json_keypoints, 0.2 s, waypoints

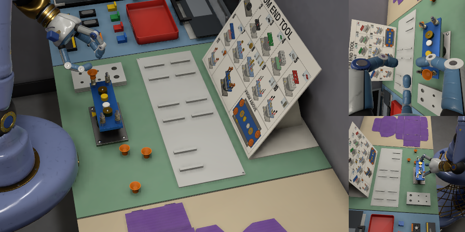R 334 188 180, 60 -56 -57, -41 40 -82, 40, tips 0 -28 133, 24 14 133, -24 14 133. Base. Camera 162 -987 1092, 22 69 -69, 95 -31 0
{"arm": {"points": [262.8, 256.0, 248.3, 346.5, 176.4, 204.2, 322.1, 200.3, 155.2], "thumb": [0.0, -27.7, 132.5], "index": [24.5, 13.7, 133.0], "middle": [-24.0, 13.9, 132.8]}, "base": [0.0, 0.0, 0.000]}

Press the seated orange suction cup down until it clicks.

{"arm": {"points": [275.8, 239.7, 269.5, 353.9, 165.5, 208.7, 324.4, 194.1, 165.3], "index": [24.5, 13.8, 132.9], "middle": [-24.0, 14.0, 132.7]}, "base": [0.1, -0.1, 0.000]}
